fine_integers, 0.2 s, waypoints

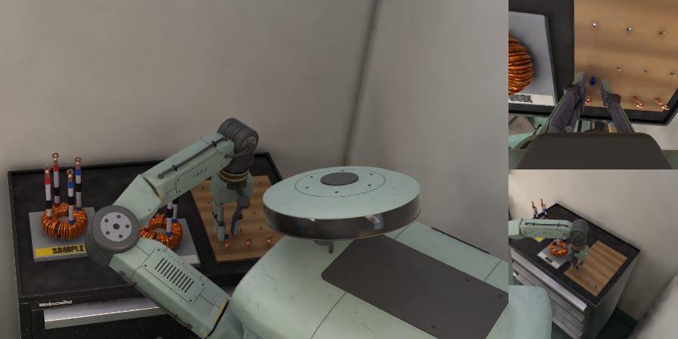R 515 -280 36, 1 0 -100, -57 -82 0, 24. Base. Camera -288 1022 1244, 41 -72 -56, -83 -56 10
51473,-28003,3626,-29941,9394,-66,2389,0,0,0

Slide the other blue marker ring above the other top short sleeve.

51473,-28003,2426,-29963,9387,-67,2389,10,18,0
